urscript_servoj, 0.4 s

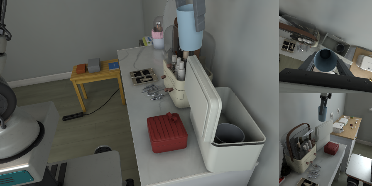R joints -35 23 -34 74 14 75 172, 576 110 425, 20 3 -98, 18 -98 0, 75. Torso joints 180. Camera 350 -416 589, 8 81 -58, 98 -17 -10
servoj([-0.6084, 0.4075, -0.5943, 1.2929, 0.2483, 1.3081, 2.9980])
rq_move(106)
set_torso([0.180])

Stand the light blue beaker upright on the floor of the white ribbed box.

servoj([-0.6331, 0.8267, -1.1147, 0.9891, 0.7507, 1.4513, 3.0443])
rq_move(126)
